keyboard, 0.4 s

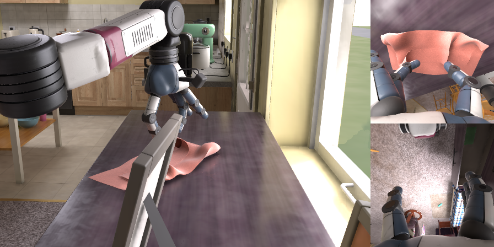R -748 153 184, 0 100 0, 100 0 -4, 126, tips 0 -75 145, 23 74 147, 0 74 147, -23 74 147. L -35 250 804, 5 100 3, -62 6 -78, 50, tips 0 34 145, 23 -102 129, 0 -33 146, -23 -103 129. Camera 1382, 0 28 96, 100 -1 0

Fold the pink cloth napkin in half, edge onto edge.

L> d30 r15 w37 i2 l4
